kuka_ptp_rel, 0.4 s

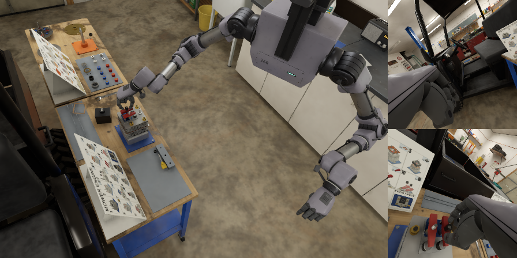R joints -11 45 98 11 -67 65, 415 -582 218, -1 -1 -100, 63 -77 0, 12, tips 15 28 125, 22 66 125, 5 43 74, -11 40 66, -27 37 59. L joints -25 42 124 23 -36 24, 436 359 280, 32 -14 -94, -94 9 -34, 0, tips 21 -44 80, 20 -47 125, 5 -44 74, -11 -40 66, -27 -37 60. Torso joints 676. Base. Camera 1036 167 1256, -55 -30 -78, -57 81 9

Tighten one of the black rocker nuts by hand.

R: PTP_REL {A1 0.06, A2 0.00, A3 -0.10, A4 0.03, A5 0.05, A6 -0.05}
R: GRIP(4.2)
R: SET_thumb({thumb_x 0.1, thumb_y 6.0, thumb_z 0.0})
R: SET_index({index_x 0.4, index_y -4.2, index_z 0.3})
